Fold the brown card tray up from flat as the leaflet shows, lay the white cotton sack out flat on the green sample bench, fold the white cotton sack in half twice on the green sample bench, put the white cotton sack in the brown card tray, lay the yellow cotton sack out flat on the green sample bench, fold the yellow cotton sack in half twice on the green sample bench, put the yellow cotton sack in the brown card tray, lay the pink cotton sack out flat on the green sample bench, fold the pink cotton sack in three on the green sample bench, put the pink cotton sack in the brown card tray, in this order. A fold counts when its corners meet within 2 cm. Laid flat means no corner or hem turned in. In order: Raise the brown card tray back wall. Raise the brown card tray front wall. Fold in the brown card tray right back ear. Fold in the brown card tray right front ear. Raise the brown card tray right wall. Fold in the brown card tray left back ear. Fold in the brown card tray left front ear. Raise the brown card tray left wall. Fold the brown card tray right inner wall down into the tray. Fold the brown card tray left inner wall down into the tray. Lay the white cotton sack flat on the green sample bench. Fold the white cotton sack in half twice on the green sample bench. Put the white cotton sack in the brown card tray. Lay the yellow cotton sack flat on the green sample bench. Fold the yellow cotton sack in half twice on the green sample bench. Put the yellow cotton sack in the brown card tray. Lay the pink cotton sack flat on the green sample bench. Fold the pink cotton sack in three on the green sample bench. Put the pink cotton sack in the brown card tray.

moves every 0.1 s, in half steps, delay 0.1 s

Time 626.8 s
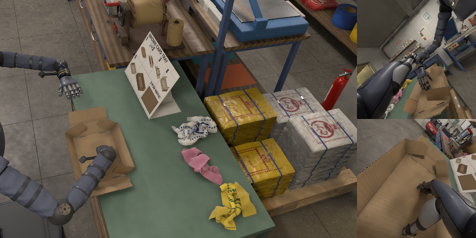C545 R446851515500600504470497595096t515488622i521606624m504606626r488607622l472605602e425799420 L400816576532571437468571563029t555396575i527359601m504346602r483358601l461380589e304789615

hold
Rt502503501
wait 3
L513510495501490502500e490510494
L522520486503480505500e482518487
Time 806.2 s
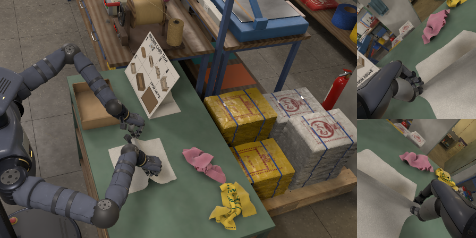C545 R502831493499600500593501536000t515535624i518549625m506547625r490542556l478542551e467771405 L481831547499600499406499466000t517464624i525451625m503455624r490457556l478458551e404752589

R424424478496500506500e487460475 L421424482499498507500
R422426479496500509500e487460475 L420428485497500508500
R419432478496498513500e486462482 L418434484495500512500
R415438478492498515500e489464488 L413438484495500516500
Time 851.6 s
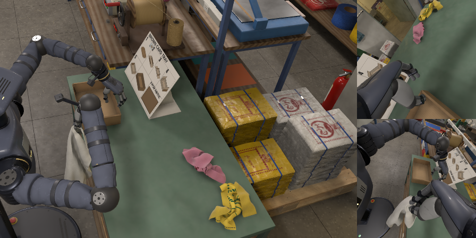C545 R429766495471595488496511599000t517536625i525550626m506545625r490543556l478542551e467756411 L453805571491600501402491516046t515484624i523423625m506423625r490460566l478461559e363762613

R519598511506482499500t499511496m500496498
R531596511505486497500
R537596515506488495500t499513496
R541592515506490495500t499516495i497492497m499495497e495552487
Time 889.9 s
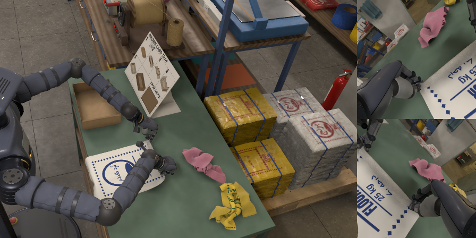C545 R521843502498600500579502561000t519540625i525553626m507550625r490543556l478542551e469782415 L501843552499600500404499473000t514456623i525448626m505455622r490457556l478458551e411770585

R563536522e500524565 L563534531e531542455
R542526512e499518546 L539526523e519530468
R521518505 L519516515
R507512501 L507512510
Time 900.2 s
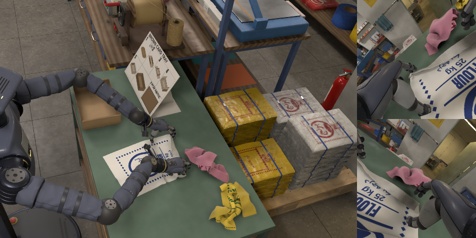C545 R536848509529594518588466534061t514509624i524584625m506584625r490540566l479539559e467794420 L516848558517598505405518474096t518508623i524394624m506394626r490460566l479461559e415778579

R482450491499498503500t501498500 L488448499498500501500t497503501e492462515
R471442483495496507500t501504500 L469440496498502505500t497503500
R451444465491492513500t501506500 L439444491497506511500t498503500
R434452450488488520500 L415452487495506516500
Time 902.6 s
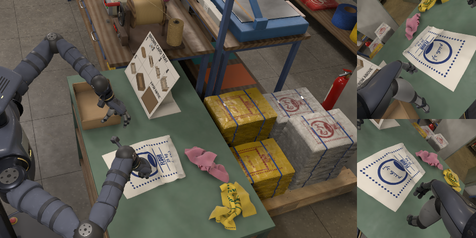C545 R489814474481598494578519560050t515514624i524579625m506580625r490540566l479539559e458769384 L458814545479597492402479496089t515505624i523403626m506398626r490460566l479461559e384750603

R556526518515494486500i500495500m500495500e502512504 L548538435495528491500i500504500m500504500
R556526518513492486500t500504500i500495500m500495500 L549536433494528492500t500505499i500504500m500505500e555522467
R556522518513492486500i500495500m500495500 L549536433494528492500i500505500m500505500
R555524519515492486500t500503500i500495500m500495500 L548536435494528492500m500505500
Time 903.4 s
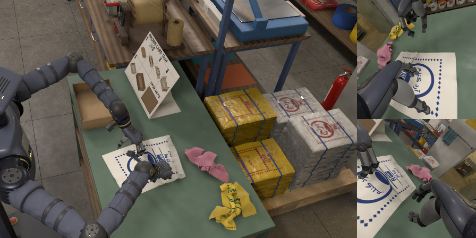C545 R514825483502599513571490569030t515522624i524566625m506567625r490540566l479539559e460777388 L479831517485599491409490539081t515508624i523415625m506410625r490460566l479461559e407764588

R556524518513492486500t500504500i500495500m500495500 L550538434494530492500i500505500m500505500e544550446
R555526519513492486500t500504500i500495500m500495500e505512515 L548538435494528492500i500505500m500505500e541552443
R550526524513494486500i500495500m500495500e508524525 L544538442494526492500i500505500m500505500e534550444
R543524523512496487500t500504500i500495500m500495500 L537538450495522494500i500505500m500505500
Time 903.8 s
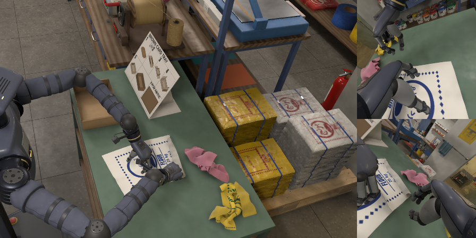C545 R527831487510597523565476572019t515527624i524560625m506561625r490540566l479539559e462781392 L490839502489599490419496558075t515508624i523420625m506416626r490460566l479461559e417773576

R525524528507496492500t500504500i500495500m500495500 L522538469497514495500i500505500m500505500
R509522531t500504500i500495500m500495500 L507542487i500505500m500505500
R501520533t500504500i500494500m500495500 L499538498i500505500m500505500
R498518530t500504501m500495500 L495534498i500505500m500505500
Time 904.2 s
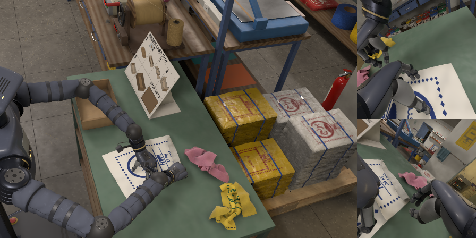C545 R532836494514595527562470572008t515531624i524554626m506554626r490540566l479539559e463786398 L494848496490599490424499565069t515508624i523427625m506423626r490460566l479461559e421783567

R495512521t500504501 L486522494i500505500m500505500
R491508513t500505500 L473510487i500505500m500505500
R488506513t500507500 L461510482i500505500
R487506514t500507500 L459510481i500505500m501504501
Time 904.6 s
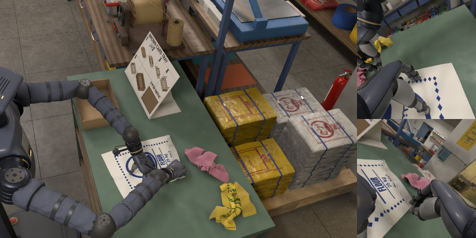C545 R530838498514595527562470572000t515536625i524551626m506550626r490540566l479539559e465788402 L491851494492599489424501565062t515508624i523433626m506430624r490460566l479461559e420785568

R487508514t500506500 L457508482i500505500e497482511
R488508513t501509496i499496498m500496497r500500499 L457508482i500506500m500503501
R490506512t501517493i497492497m499492496r500500497l500500498 L464508482i500506500m500503501
R493504508t503529484i495485493m499486491 L473508487i500506500
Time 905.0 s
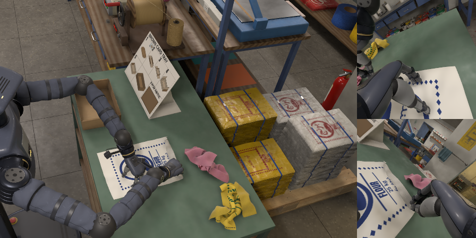C545 R528840501514595527562470572000t515542624i524550625m506550625r490540566l479539559e465789403 L482851490492599489424501565056t515509624i523440626m506436624r490460566l479461559e420781571

R496502505t506539475i494479489m498481487r500500497l500500497 L484506495i500506500m500502502
R499500503r500500497 Li500506500m500502502
Rt505530480i493484491m499486491r500500497l501501498 Li500506499m500502501
Rt506525483i494483491m499492495r500500497l501501498 L496508502i500507499m500503501
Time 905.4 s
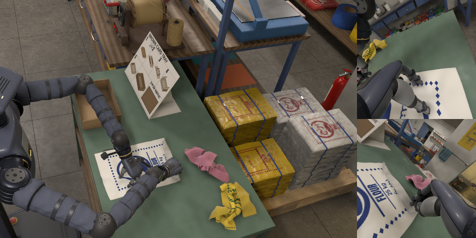C545 R527840502514595527562470572000t515555619i523547624m505540618r490540562l479540556e465789403 L480851489491599489424501565050t515509624i524447626m506440624r490460566l479461559e420780571

Rr500500497l500501498 Lm500503501
Rl500500498 Lm500503501
Rr500501497l500500498 Lm500503501
R502500499l500501498 Li500501500m500503501
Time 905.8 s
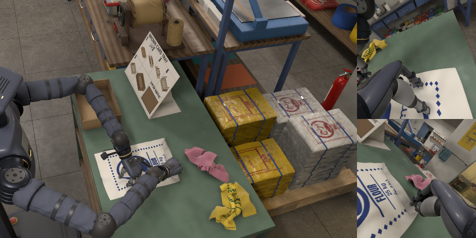C545 R527840502514595527562470572000t515554619i523546624m505540619r490540559l479540553e465789403 L480851489491599489424501565045t515509624i524453625m506445624r490460566l479461559e420780571

Lm500502501
Rr499501499l500501499 Lm500502501
Rr499501499 Lm500502501
Rr500502499l500500499
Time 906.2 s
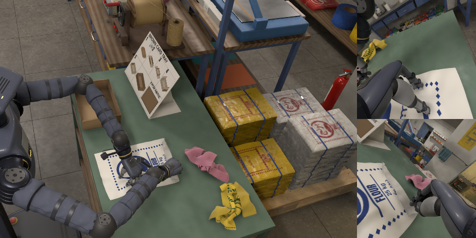C545 R527840502514595527562470572000t515554619i523546624m505540619r490541557l478542552e465789403 L480851489491599489424500565042t515509624i523454624m506450624r490460566l479461559e420780571

Rr500502499 Lm500502502
hold
Lt500497500
Lt500478503i497507497m500504497r500500498l500499499
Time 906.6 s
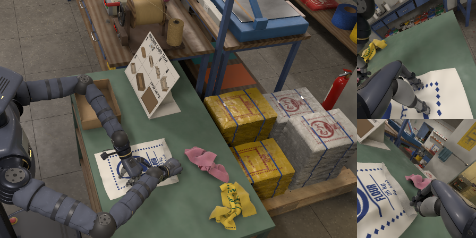C545 R527840502514595527562470572000t515554619i523546624m505540619r490543556l478542551e465789403 L480851489491599489424500565039t515509624i523454624m506454624r490460566l479461559e420780571

Lt501460501i494514493m499511492r500500497l501500497
Lt502451496i493517490m498515489r500500497l501500497
Lt502460494i496511493m499511492r500500497l501499497
Lt503463485i498506496m499507497r500500497l501500498
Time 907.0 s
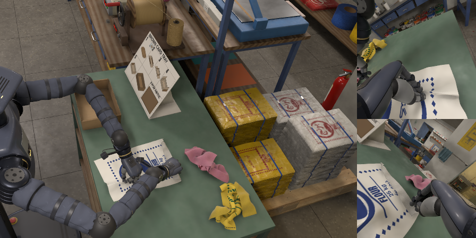C545 R527840502514595527562470572000t515554619i523546624m505540619r490543556l478542551e465789403 L479850489490599490424499565000t516479627i519465619m504466615r490460563l479461556e420780571

Lt504461482r500500497l500500498
Li497507495r500500497l500500498
Lt503463483l500500498
Lr500499497l500499498
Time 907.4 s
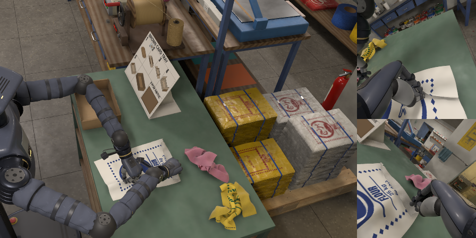C545 R527840502514595527562470572000t515554619i523546624m505540619r490543556l478542551e465789403 L480851489490599490424499565000t516477625i519465619m504468615r490460560l479460554e420780571

Ll500499498
L500500500500500500500
Lr499499499l500499499
hold
R500500500 Lr499499499
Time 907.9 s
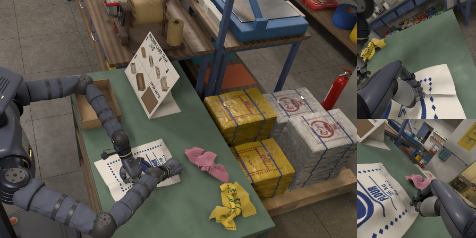C545 R527840502514595527562470572000t515554619i523546624m505540619r490543556l478542551e465789403 L480851489490599490424499565000t515477624i519465619m504469615r490459557l479459551e420780571

Lr500498499
Lt504464485i498506496r500499500
R498504501501500502500 Lt503472490i501497501m501492504r500500501l500500501
R494510501500500504500 Lt501491498i505476507m503470510r500501504l501502503
R489514501499498507500 Lt499507500i505462507m502461510r500502508l501503506
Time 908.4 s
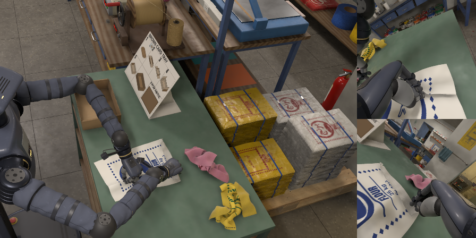C545 R527841502513595528563470572000t515554619i523546624m505540619r490543556l478542551e465789403 L480851489490599490424499565000t516476624i520463620m505465616r490458557l478459552e420780571

R487518502498498510500 Lt498515501i503464504m501461506l501502507
R486520503499498512500 Lt498516502i500478500m500475501r500500504
R485522501499498512500 Lt500507501i499488500m500482501r500500502
R487522500499498512500 Li500495500m500489501r500500502
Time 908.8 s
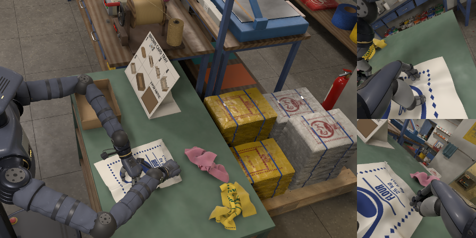C545 R524845503506596527563475573000t515554619i523546624m505540619r490543556l478542551e465790404 L480851489490599490424499565049t515486624i524423625m506422624r490459564l479461559e420780571

R491520500498498510500 Lm500492501
R494516501 Lm500495501
R496514500 Lm500497501
R497512499 Lm500499501
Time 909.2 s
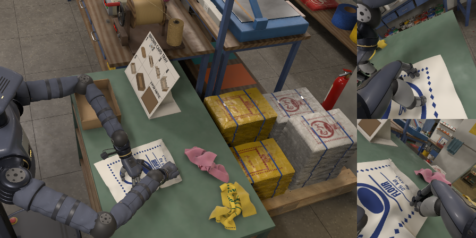C545 R521849503500596526564480574000t515554619i523546624m505540619r490543556l478542551e465792405 L480851489491599490424500565054t515487625i524420625m506415625r490460566l479461559e420780571

R499512498 Lt500499500m500497501
R500512500 Lt500491499i499504500m500503500r500500499l500500499
R500508500 Lt501484497i499508499m500507499r500500497l500500498
R500504500 Lt501481497i499510499m500509499l501500497
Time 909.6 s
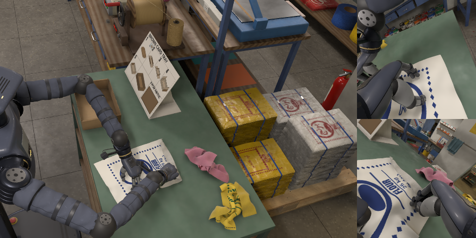C545 R521851502500596526564480574000t515554619i523546624m505540619r490543556l478542551e464793405 L480851489491599490424500565048t515482624i524422625m506416625r490460566l479461559e420780571

Ri493481490m499490495 Lt500490498r500500497
Lt499514502i501492501m500499501r500500502l500500502
Li501490501m500496502r500500502
Rt506526482 Lm500495502
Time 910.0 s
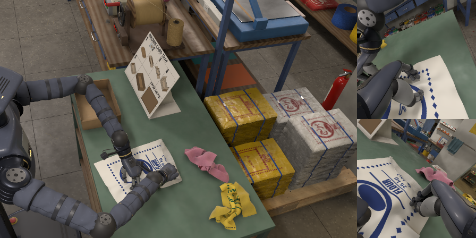C545 R521851502500596526564479574000t515554619i524546624m505539619r490543556l478542551e464793405 L480851489490599490424500565031t516472623i523428625m506423624r490460563l479461557e420780571

Lm500495502r500500501
Lm500495502r500500501
Lm500494501
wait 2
R507502501
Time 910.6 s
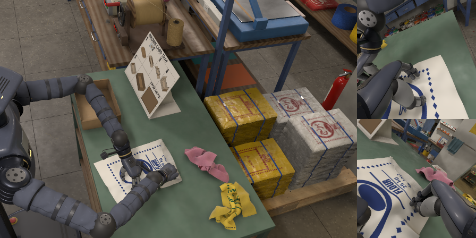C545 R521851502500596526564479574000t515554619i524546624m505539619r490543556l478542551e464793405 L480850489491599490424500565052t515486624i524420625m506420625r490460566l479461559e420780571

R513504504502502499500
R522504509501504497500
R530502510502504495500m499491494
R535502511501506493500
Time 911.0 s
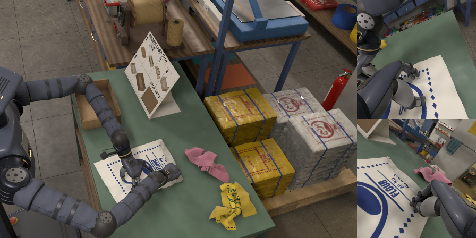C545 R524851504502596527565478573000t515554619i524546624m505539619r490543556l478542551e465794407 L479850489491599490424500565052t515486624i524420625m506419625r490460566l479461559e420780571

R536502513501506493500
R535500511501504493500
R535500511501504493500
R535498511503506492500
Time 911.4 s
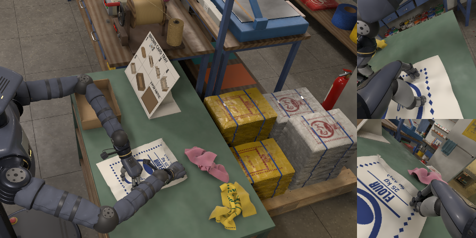C545 R532851506508596527566475570000t515554619i524546624m505539619r490543556l478542551e466795413 L480850489491599490424500565053t515486624i524420625m506418625r490460566l479461559e420780571

R535500511503506492500 Lm500499501
R535502511502506495500
R534502514502504495500
R534504514501504493500
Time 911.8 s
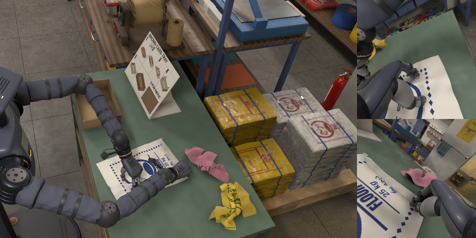C545 R540851508513595528568471567000t515554619i524546624m505539619r490543556l478542551e466796419 L480850489491599490424500565053t515487624i524420625m506418625r490460566l479461559e420780571

R535504511501506493500
R529502508502506495500 Lm500500501
R522500507500504496500
R513500503
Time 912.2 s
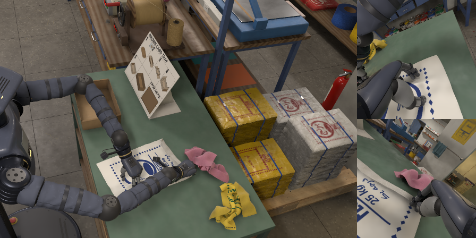C545 R546851511518594528569467565000t515554619i524546624m505539619r490543556l478542551e466797425 L480850489491599489424500565053t515487624i524420625m506419626r490460566l479461559e420780571

R505500502
R503500501502500499500
Lm499500500
hold
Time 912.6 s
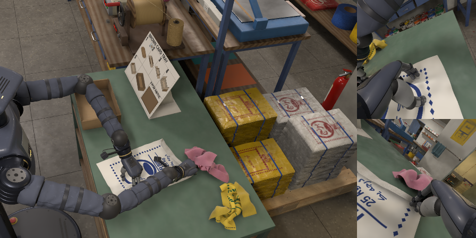C545 R547851511520594528569466564000t515554619i524546624m505539619r490543556l478542551e466797427 L480850489491599489424500565052t515487624i524420625m506419626r490460566l479461559e420780571

hold
L498510501
L493514499m500501500
R503500501 L485514497
R505500502 L478512493m501501501
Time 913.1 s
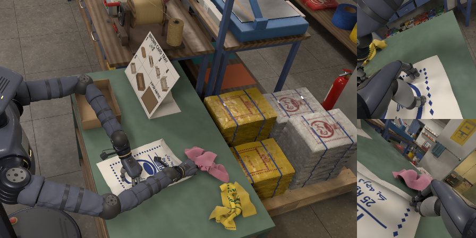C545 R547851511520594528569466564000t515554619i524546624m505539619r490543556l478542551e466797427 L480851488492599489424501565052t515487624i524420625m505419625r490460566l479461559e420780571

R506500504 L475512490
R506500504 L475512490
R510500506501502497500 L478512491m501500502
R516500505503502496500 L484512495
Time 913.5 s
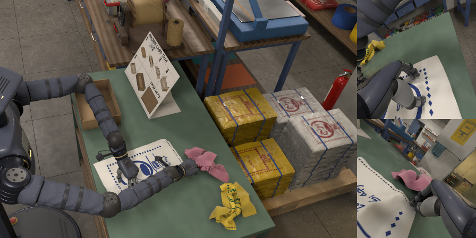C545 R549851512520594528569466564000t515554619i524546624m505539619r490543556l478542551e466797429 L475851487492599489424501565052t515486624i524420625m506420625r490460566l479461559e419780572

R519502506504502495500 Lt501501500
R522502507506504495500
R517500507505504493500
R513500504 Lm500499502
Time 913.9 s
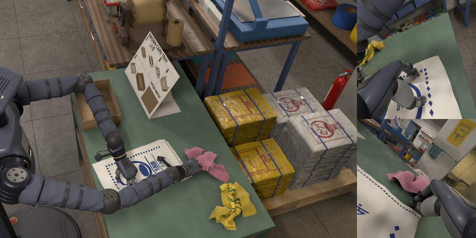C545 R553851513524592531569461561000t515554619i524546624m505539619r490543556l478542551e466799433 L474851486492599489424501565052t515487624i524420625m506420625r490460566l479461559e419780572

R508500503501502497500
hold
Rt503510495i497493496m500501500r500499501l501500501 Lm500498502
Rr500499502l501499502 L495514498
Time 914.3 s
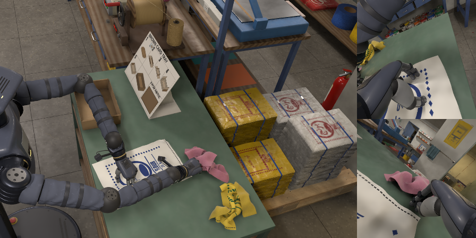C545 R554851514526591531569460560000t515554619i524546624m505539619r490543556l478542551e465800435 L474851486492599489424501565052t515487624i524420625m506420625r490460566l479461559e419780572

Rt505522486i495486492m499495496r500499502
R502496499t506526482i494483491m499492495l500500501 L496510500
R502478499i494483491r500501499l500501499 L496492500m501498502
R497458499501500502500 L495468503t499500500m501498501e500472504
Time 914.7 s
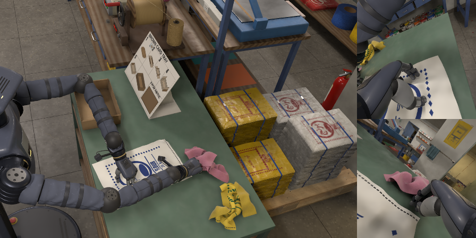C545 R554850514526591531569460560000t515555619i523546624m505539619r490542558l478541553e465799435 L474850486492599489424501565053t516487624i524420625m506420626r490460566l479461559e419780572

R482440491498500505500e515456454 L495444516502494504500
R461434477493502508500l500500499 L490434537502486504500m500501499
R441442463488502513500 L483444560503478505500
R423460454487502518500r499500499 L481458577504474507500m499501499
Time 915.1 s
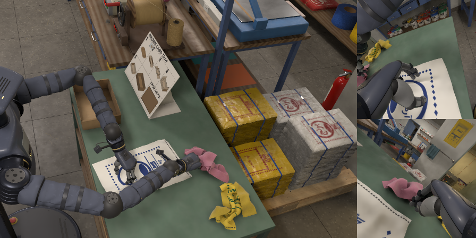C545 R549837510523593528571464561000t515555619i523546624m505539619r490543556l478542551e468791425 L472839492490599490420498560053t515487624i524420625m507419626r490460566l479461559e417771576

R417466452485502519500 L485464584506472508500
R416468451483502520500 L483466585506470508500
R416466451484504522500e490460440 L482466583506470508500e457466542
R416466451484504522500 L480466584506470508500e455462539
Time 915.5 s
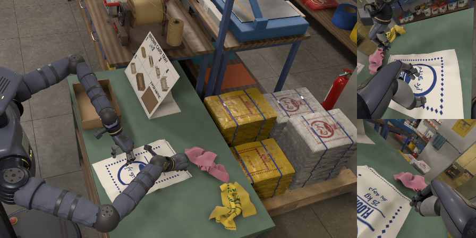C545 R533831501512597518575479562000t515555619i523546624m505539619r489543556l478542551e467784408 L469832508487599491410492543053t515487624i524420625m506420625r490460566l479461559e408765588

R416466451483502520500 L480466584506470508500e452466538
R416466451484500522500 L483466585506470508500e451472536
R416466451484502522500 L483466585506470508500e451474532
R416466451484502522500 L482466583506472508500e452476529
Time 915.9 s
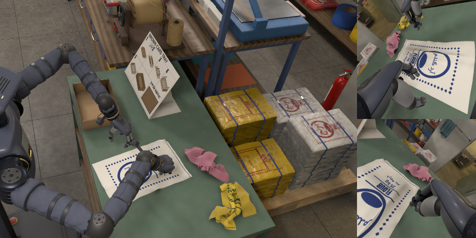C545 R512823488497600506579499561000t515555619i523546624m505539619r489543556l478542551e464776396 L465824529483598492403485518053t515487624i524420625m506420625r490460566l479461559e398757596

R416466451484502522500 L482466583506472508500e451478527
R420468453483502520500 L483466581506472508500e455482523
R435474461486500516500 L484474566504476507500e463486516
R452480473491500513500 L491480547503482505500
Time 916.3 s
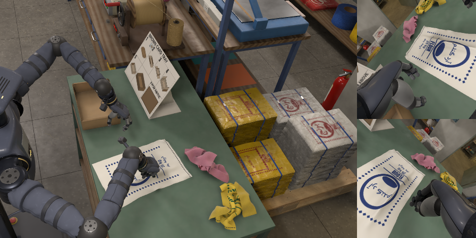C545 R494816477484599495580516558000t515555619i523546624m505539619r489543556l478542551e460770388 L460816547480598492402479496053t515487624i524420625m506420625r490460566l479461559e387753602

R475490486496500509500 L497490524
hold
hold
L500500500
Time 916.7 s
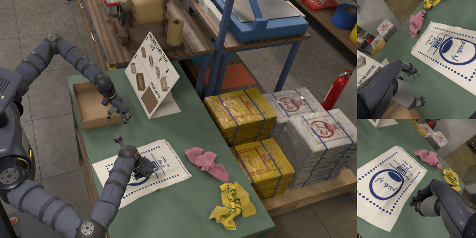C545 R490814474479598492579521558000t515555619i523546624m505539619r489543556l478542551e459769386 L460815551479597491403478490053t515487624i524420625m506420625r490460566l479461559e383752604

R501504502t505524483i494485491m499493495 L502502499502498499500t500501500i500498500m500498500
R508516507501500497500t503510493i498496497m500504501r500499502l500499501 L511516490503492496500
R521534514503502492500t501481504i501515502m501523506r500499503l501498505 L522536477504486494500
R535558525505504488500t500459506i502532503m501541507r501498508l501499506 L536558466505478488500
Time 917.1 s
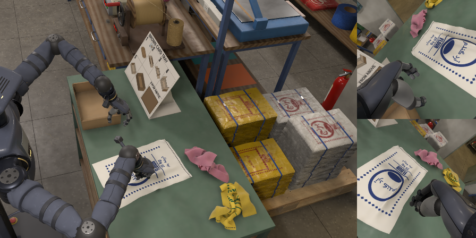C545 R491816475481598493579520558000t515555618i524547624m505541618r490542557l478541551e459770387 L461817550481598492403480486055t515488624i524418625m506418625r490460566l479461559e385752603

R545574531506506486500i501533502r500499505l501499507 L549572455508470485500
R549580534507506483500t499459508i500527502 L551580451510466484500
R549580534509506482500t499483501i498510499m501512501r500500502 L551580450510468484500e584538437
R542576530508504485500 L544576455508472485500e574542438
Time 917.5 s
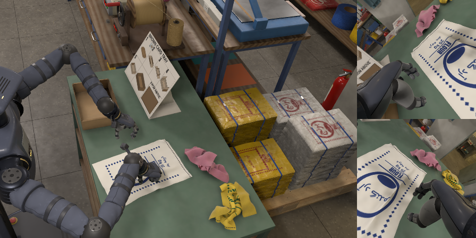C545 R501832482491600497583509555049t515516624i524579626m506580625r490541563l479539559e461776391 L472833540492600495407491464055t515488624i524418625m506418625r490460566l479461559e399757595

R532568524506504486500t500497500i500502500m500502500r500500502 L535570464506476486500e558544446
R518558513r500500502 L520560481504486491500
R505548506 L506546495
R501536502r500499501e500510504 L500534500
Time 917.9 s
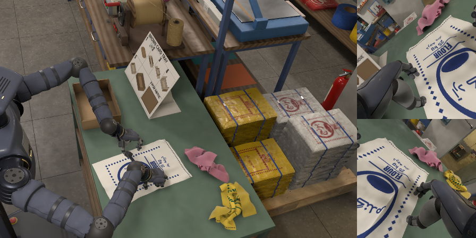C545 R508846486499600501585501553056t515512625i524582625m506583626r490541565l479539559e463784396 L479847534500600498413499451055t515488624i524418625m506418625r490460566l479461559e412766584

R498524501 L498524501
R500512500 L497512499
L497506499
hold
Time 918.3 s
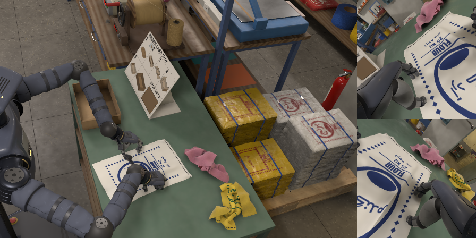C545 R507851487499600501585500553056t515511625i524582625m506583625r490540566l479539559e463786397 L479851534501600498413500451055t515488624i524418625m506418625r490460566l479461559e412769583

Lt501501500m501500500
hold
hold
Lm500499501
hold
R500504500
R500506500 L498508501
R500508500m500499500
Lt501501500
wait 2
Rt500505500i500495500m500495500 Lt500495500i500505500m500505500
R500510500
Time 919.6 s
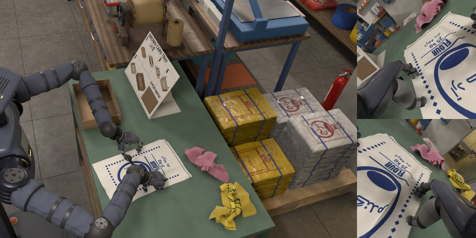C545 R507851486499600501585500553056t515512625i524582625m506582625r490540566l479539559e463786397 L479851534502600498413501451056t515489624i524418625m507418625r490460566l479461559e412770583

Ri500495500m500495500 Li500505500
Rt500504500i500495500m500496500 Lt500495500i500505500m500505500
Rt500505500i500495500m500496501 Li500505500
Ri500495500m500496501 Lt500496500i500505500m500504500
